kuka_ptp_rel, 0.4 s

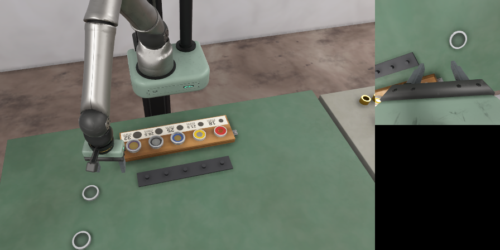R joints 31 32 8 104 -6 45 -6, 503 -214 74, -1 0 -100, -23 -97 0, 68. Torso joints 555. Base. Camera 1066 -98 919, -62 14 -77, 22 98 0

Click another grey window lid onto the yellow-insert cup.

PTP_REL {A1 3.54, A2 8.31, A3 -1.09, A4 -12.11, A5 0.37, A6 3.47, A7 -4.12}
